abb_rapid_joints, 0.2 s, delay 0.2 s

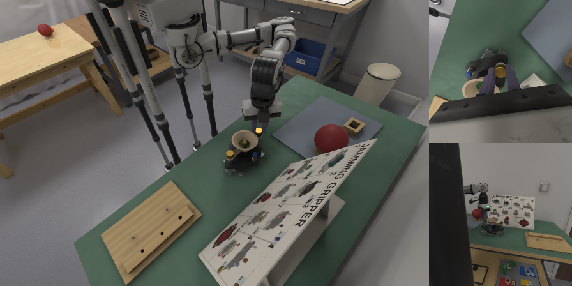R joints -62 91 80 129 83 98 152, 610 -14 102, 0 0 -100, 63 78 0, 23. Torso joints 622. Base. Camera 887 -409 618, -51 38 -77, 67 73 -9
MoveAbsJ [-61.8,90.7,79.7,128.6,82.9,97.8,151.7], vmax, fine, tool0;
g_MoveTo 23.4;
Set_torso [622.3];
Set_base [0.0,0.0,0.0];

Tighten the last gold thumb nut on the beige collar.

MoveAbsJ [-61.6,90.6,79.9,128.5,83.2,97.7,152.8], vmax, fine, tool0;
g_MoveTo 38.4;
Set_base [-0.2,-0.2,0.0];
